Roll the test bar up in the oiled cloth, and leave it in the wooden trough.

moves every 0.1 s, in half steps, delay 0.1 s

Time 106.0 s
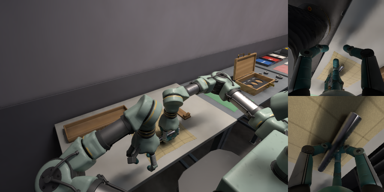C533 R530653388500600500554500416013t500477646i506509641m495509641e592593421 L503633343500600500400500496044t500530647i526485646m474485646e450602307

R502498499t500518492i492492495m508492494
R502494499t500504499i507501503m491499503
R502492496t500499501i513504505m485502505
Rt500498501i514504505m483501505
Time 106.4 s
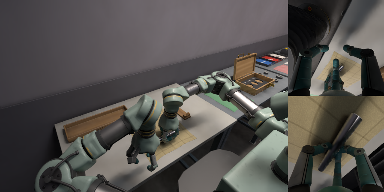C533 R530653388500600500553500416018t500477646i508512643m492512643e592593421 L503633343500600500400500496044t500530647i526485646m474485646e450602307

Ri513502504m486502504
Ri510499502m490499501
Rt500501500i504497501
Ri501496500m500498500
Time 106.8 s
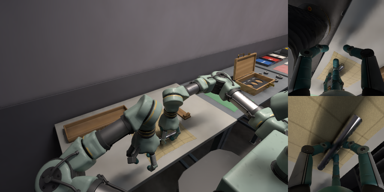C533 R530652387500600500553500415037t500475647i523515648m476513648e592592421 L503633343500600500400500496044t500530647i526485646m474485646e450602307

Rt500503499i498497499m503499499
Rm504499499
Rt500501499i499499499m502500499
Rt500498499i501500499m500501499
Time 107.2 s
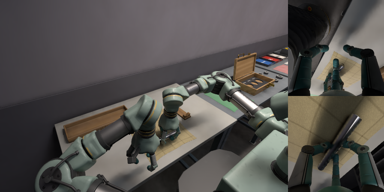C533 R530652387500600500553500415036t500475647i523514647m477513647e592592421 L503633343500600500400500496044t500530647i526485646m474485646e450602307

Rt500497500m499501500
R503496500t500497500
Ri501500500
Rm499500500
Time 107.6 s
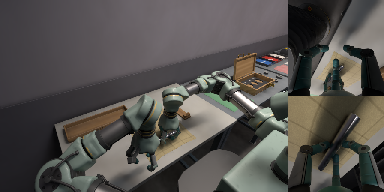C533 R530652387500600500554500416039t500472647i524514647m477514647e592592421 L503633343500600500400500496044t500530647i526485646m474485646e450602307

hold
R502498499
Rt500501500
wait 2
Rt500495500i505503500m495503500
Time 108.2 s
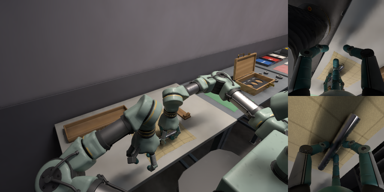C533 R530652387500600500553500416039t500472647i524514647m476514647e592592421 L503633343500600500400500496044t500530647i526485646m474485646e450602307

hold
hold
hold
hold
hold
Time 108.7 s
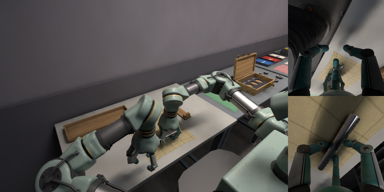C533 R530652387500600500554500416050t500467647i529517647m471517647e592592421 L503633343500600500400500496044t500530647i526485646m474485646e450602307

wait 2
R504492499 L503500500t500498500i498501500m502501500
R506484498 L506502501t500494498i493504498m507504498
R505476496 L508504504t500497499i497502499m503502499
R502472496 L509502506500498500500t500501501i502499501m498499501
R502472496 L510502507t500503501
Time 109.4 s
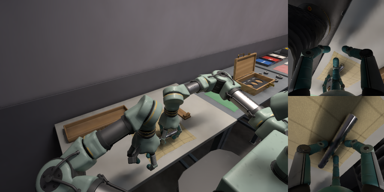C533 R530650387500600500554500416050t500467647i529517647m471517647e592591421 L503634343500600500400500496035t500526645i522487645m479487645e450602307

R502470499 L510504507
R502472499 L513504508t500501500
R502474499 L511506509501498502500
R503478498500508500500 L511504509
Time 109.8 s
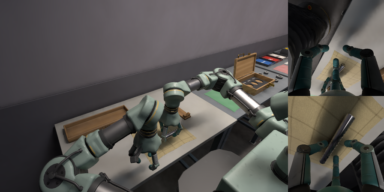C533 R530645387500600500553500415050t500467647i529517647m471517647e592588420 L505635345500600500400500495042t500529646i526485647m475485647e451603309

R509480499500514500500 L511506509
R514482499500522500500 L514508509500498500500
R522484499500526500500e512506506 L514510509
R528486497500530500500 L513510511
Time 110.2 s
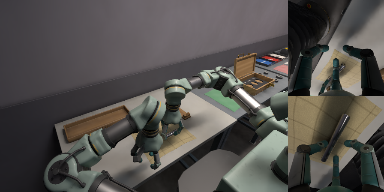C533 R531642387500600500546500411050t500467647i529517647m471517647e593586420 L506637347500600500400500494042t500529646i526485647m475485647e452604312

R534488495500530500500 L513510511500498500500
R536490496500532500500 L513510511
R539492496500532500500 L514510509500498500500
R540494498500532500500 L514508509500498500500
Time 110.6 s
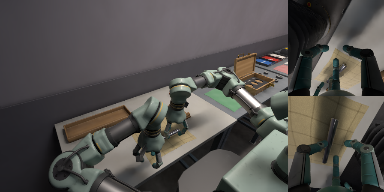C533 R536641387500600500529500404050t500467647i529517647m471517647e596587422 L508639349500600500400500493042t500529646i526485647m475485647e453606314

R540496498500532500500 L515508511
R538498497500532500500 L514508512500498500500
R536498496500532500500 L514508512500498500500
R535500497500532500500 L514508512500496500500e507502513
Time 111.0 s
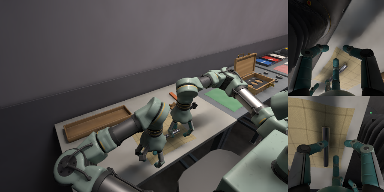C533 R543640386499600500511500401050t500467647i529517647m471517647e601588424 L510641351500600500400500492042t500529646i526485647m475485647e454607317

R535500497500532500500 L515510511
R535502497500532500500 L515510511e507496513
R533504498500532500500 L515508511
R532508496499530498500 L514508509500498500500
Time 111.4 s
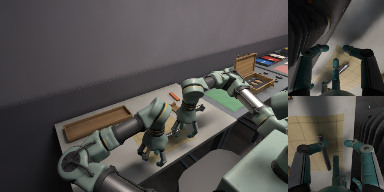C533 R548641386499600500492500400050t500467647i529517647m471517647e605590425 L512643353500600500400500491042t500529646i526485647m475485647e455607320

R530506498499530498500 L513506508
R530508498500528500500 L513508508
R529510499500528500500 L510508507501498502500
R529510499500526500500 L511508509
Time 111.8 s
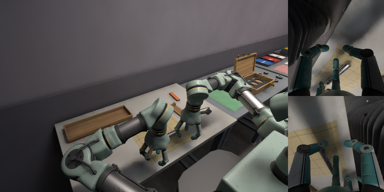C533 R553643386500600500475500403050t500467647i529517647m471517647e609593426 L514644355500600500401500490042t500529646i526485647m475485647e457608322

R528510497500526500500 L509508509
R528510497500524500500 L510506507500498500500
R528510497500522500500 L510506507
R523508498500520500500 L509504506
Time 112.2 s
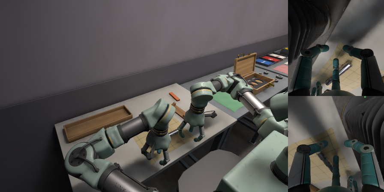C533 R558645386500600500461500408050t500467647i529517647m471517647e613596427 L516646356500600500401500489042t500529646i526485647m475485647e458609324

R519508496500518500500 L507504507
R516508495500516500500 L506502505500498500500
R515506497500514500500 L506502505
hold
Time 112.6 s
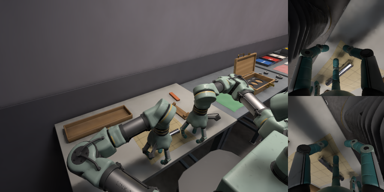C533 R561647386499600500451500413050t500467647i529517647m471517647e616598428 L517647358500600500401500488042t500529646i526485647m475485647e459610326

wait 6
R500498497
hold
hold
R499502498t500503499i496498499m504498499 L502500499
R499506498t500513496i483491494m517490494 L503504498
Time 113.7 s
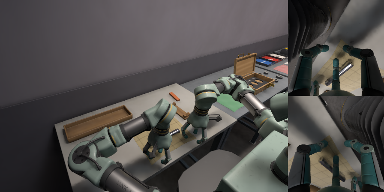C533 R562647386499600500449500414050t500467647i529517647m471517647e616599428 L517647358500600500401500488042t500529646i526485647m475485647e459610326

R499508498t500504499i495498499m505497499 L503508498
R499510498t500513495i484491493m516491493 L502510499
R502510499t500495502i507503503m493504503 L502510499
R502512499m493504503 L503510498
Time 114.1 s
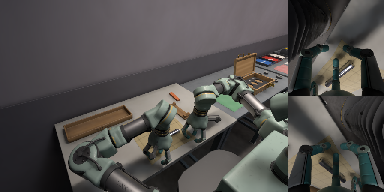C533 R561649386499600500449500414023t500479643i516509642m484509642e616600428 L517649358500600500401500488042t500529646i526485647m475485647e459611326

R500512500 L503512498
R500514500 L504512499
R498512501 L503512500
R498512501 L503510500
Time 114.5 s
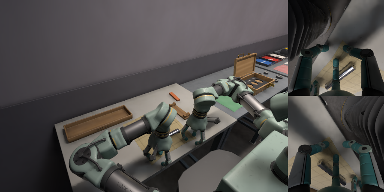C533 R561651386499600500449499414042t500471646i525514646m475514646e616602428 L518651358500600500401500488042t500529646i526485647m475485647e459613326

R498510501 L502508499
L503506498
hold
R502504499i500501500
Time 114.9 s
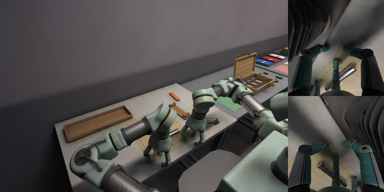C533 R561653387499600500449500414042t500471646i526514647m475514646e616603428 L518652359500600500401500488042t500529646i526485647m475486646e460614326

hold
L500502497500500500500
R500502497t500499501m499500501
hold
R499504498t500504500i496498500m503498500 L502502499t500495500i496503500m504502500
R494504499m504498500 L502502503
R494506499t500504500 L502502506t500498499i497502499m503501499
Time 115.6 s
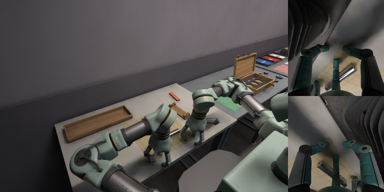C533 R561653387499600500449500414037t500474646i523513646m477514646e616603428 L518652359500600500401500488037t500526646i523487647m476487646e460614326

Rt500504499i495497498m506496498 Lt500494498i491505497m510505497
R499504498t500508497i489494495m511493495 Lt500489496i485508493m515508494
Rt500512496i484491493m516490493 Lt500488496i484509493m516509493
R500502497 Lt500491497
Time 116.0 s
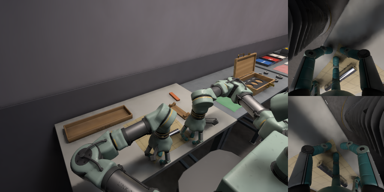C533 R560653387499600500449500414021t500480644i516509643m485509643e616603428 L518653359500600500401500488015t500518644i513493642m487492643e460614327

Ri493496498m507496498 Lt500509504i511494505m489494505
Rt500501501i500500502m500500502
Rt500498502i503502503m497502503
R499498498t500501501i499500501m501500501 L502500499t500502501i501499501m499499501
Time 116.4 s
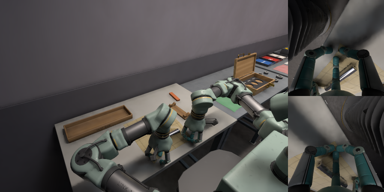C533 R560653387499600500449500414005t500487643i509505642m492504642e616603428 L518653359500600500401500488025t500521645i518490645m482490645e460614327

R496500498t500503499i496498498m504498498 L501502502t500494498i491505497m508505497
R494500499t500502500i498499499m503499499 L501502504t500489496i485508494m514508494
Rt500499501i501500501m500500501 Lt500489496i485508493m514508493
R499500498t500498502i503501502m498501502 L501498502t500492497i490506495m510506495
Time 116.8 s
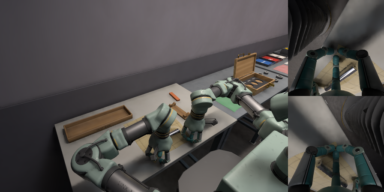C533 R559653387499600500449500414004t500489643i509505642m492505643e615603428 L518653360500600500401500488004t500512642i507496641m492496641e460614327

Rt500497502i503502502m497502502 Lt500495499i494504498m506503498
Rt500496503i503502502m497502502 Lt500498500i497501500m503501500
Rm496502502 Lt500500501i500500501m500500502
Ri502501502 Lt500501501i501499501m498499502
Lt500502501i503498502m497498502
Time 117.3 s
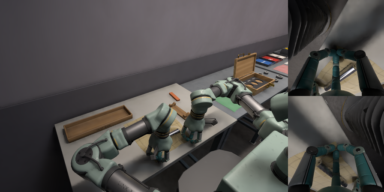C533 R559653387499600500449500414008t500488644i511507645m490506644e615603428 L518653360500600500401500488001t500511643i506497642m494497642e460614327

Ri502501501 Lt500502502i503498503m496498503
Lt500507503i510494504m490494504
Lt500506503i506497503m494496503
R500502500t500500501i498499499m502499499 Lt500499502i499500502m501500502
R498502501t500503499i493496497m507496497 L500500500t500498501i497502501m502501501
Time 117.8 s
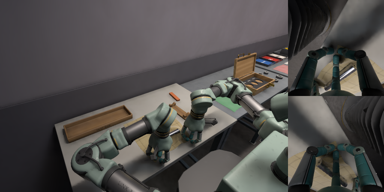C533 R559653387499600500449500414009t500488644i512507645m489506645e615603428 L518653360500600500401500488014t500515645i513492646m487493645e460614327

Rt500506497i489494494m510494494 L500502500t500496501m503502501
R497500500t500506497m509495495 Lt500496500i496503500m504502500
Rt500505498 Lt500496500i496502500
R499500498 Lt500496500i496502500m504502500
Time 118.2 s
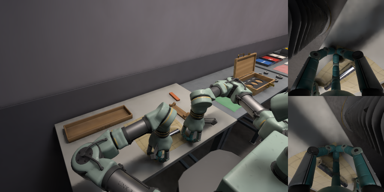C533 R559653387499600500449500414000t500490643i506503642m493504643e615603428 L518653361500600500401500487006t500510646i510494647m491495646e460614327

Lt500496501i496502500m503502501
Rm507495496 Lt500496500i495503500m504502500
Lt500500499m500501500
Lt500500499i494504499
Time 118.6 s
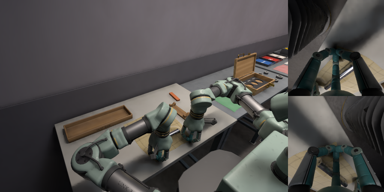C533 R559653387499600500449500414000t500491644i505503642m493505643e615603428 L518652361500600500401500487000t500508648i507496648m493495648e460613327

Rt500505498 Lt500495498i495503497m505503497
Lt500491496i491505493m510506494
Lt500487494i486508490m515508491
Ri495497498m508495496 Lt500487493i486508490m516509490
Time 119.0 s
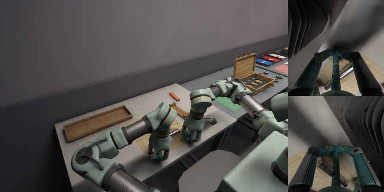C533 R559653387499600500449500414000t500491644i505503642m493505643e615603428 L518652361500600500401500488000t500507647i504497646m494496647e460614327

hold
hold
Rt500506497i494497497
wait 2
R500496500 L502498499
R497494500 L500494500
R497490500 L500490500
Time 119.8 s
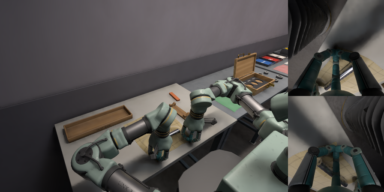C533 R559653387499600500449500414000t500491644i505502642m493505644e615603428 L518653361500600500401500488000t500505646i503498646m495497646e460614327

R497486500 L499486498
R499484498m508494495 L499484498
R499482498 L499484498
R499482498 L500484500
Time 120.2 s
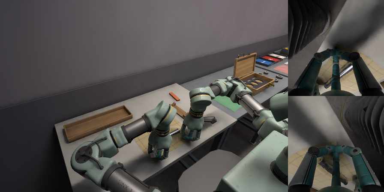C533 R558651387499600500449499414000t500491644i505502642m493504644e614602428 L518651361500600500401500488000t500505646i504498646m495497646e460612327

R498482501 L500484500
R498484501 L500484500
R498486501 L500484500
R497490500
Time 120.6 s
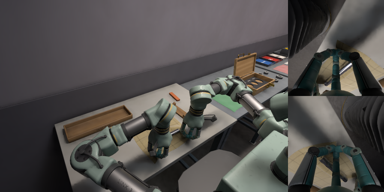C533 R558649388499600500449500414000t500491644i505502642m493504644e614600428 L518648361500600500401500488000t500505646i504498646m495497646e460611328

hold
hold
R502496499
hold
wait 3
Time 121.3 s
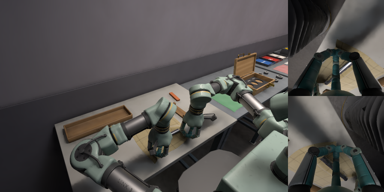C533 R557648388499600500449500414000t500491644i505502642m493504644e614599428 L518648361500600500401500488000t500505646i504498646m495497646e460610328

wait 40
L506498498t500493496i490506493m510506493
L509500496t500507499i504498498m497498498
L514500495502498499500t500517500i519489500m482490500
L514502495502496499500t500521500i524486501m477487501
L514502495t500521501
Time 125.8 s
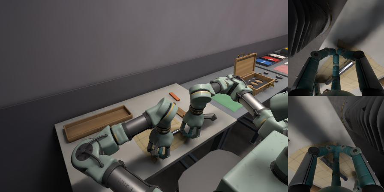C533 R557648388499600500449500414000t500491644i505502642m493504644e614599428 L519648361500600500401500487014t500516646i512493645m487493645e461610328

L512504496500496497500
L509504496
L506506495
L504510495502498499500
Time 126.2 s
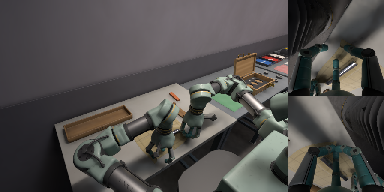C533 R557648388499600500449500414000t500491644i505502642m493504644e614599428 L521649361501600501401501485048t500532646i528484647m472484646e461612329

L504512495
L502512496
L502512499
L502510499
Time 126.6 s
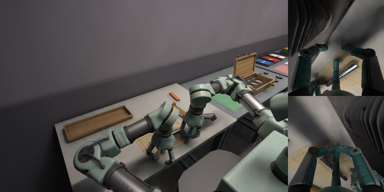C533 R557648388499600500449500414000t500491644i505502642m493504644e614599428 L521651360502600501401502484049t500532646i528484647m472484646e461614329

L502508499
hold
hold
hold
Lt500500501
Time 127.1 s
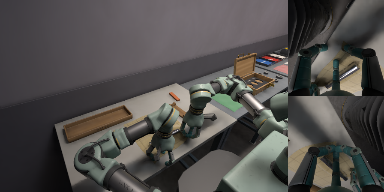C533 R557648388499600500449500414000t500491644i505502642m493504644e614599428 L521652360501600501401502484048t500532646i528484647m472484646e461615329

hold
hold
hold
hold
hold
hold
hold
hold
Lt500501500
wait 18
L500502500498500501500
L500502500498500504500
L501502502496500505500
L501502502496500505500
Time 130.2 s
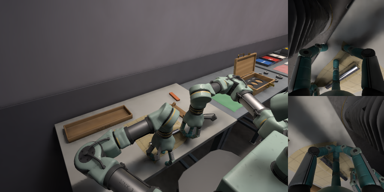C533 R557648388499600500449500414000t500491644i505502642m493504644e614599428 L521652360500600501401501484048t500532646i528484647m472484646e462614329

hold
Li499500500m499499501
hold
Lm498499501
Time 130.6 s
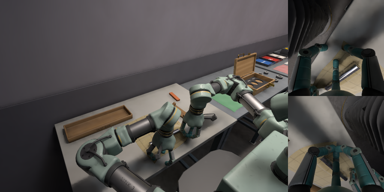C533 R557648388499600500449500414000t500491644i505502642m493504644e614599428 L521653361498600499401498484048t500533647i529484647m473484646e463613331

hold
L500502497498500501500
L502504499t500495500i495502500m502502501
L502504503
L503506508t500495500i496502500m503502501
Lt500497500i497502500m503502501
Lt500492497i491506496m508505497
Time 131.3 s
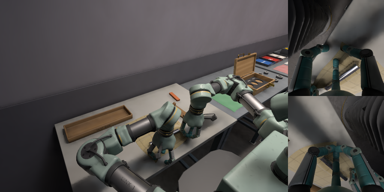C533 R558648388499600500449500414000t500491644i505502642m493504644e614599428 L521653361498600499401498484040t500528647i524486646m476486646e463613331

Lt500481492i476514488m521513489
Lt500474487i469518480m529517481
R500498497 Lt500484493i481511489m519511489
Lt500497501i497502501m503502501
